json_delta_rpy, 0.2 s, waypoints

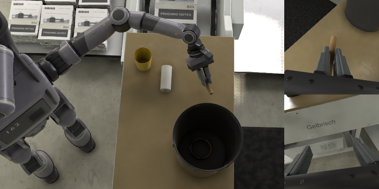R 297 -323 1162, 65 59 -47, 67 -74 0, 94. L 483 651 1143, 71 -21 -67, -28 -96 0, 15. Camera 838 98 2827, -27 18 -94, 65 75 -4

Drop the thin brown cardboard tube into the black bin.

{"right": {"position": {"x": -0.1, "y": 0.2, "z": -0.4}}, "left": {"position": {"x": -4.2, "y": -3.9, "z": 16.8}, "rotation": {"roll": -0.1, "pitch": 0.1, "yaw": 0.0}, "grip": 0.10}}
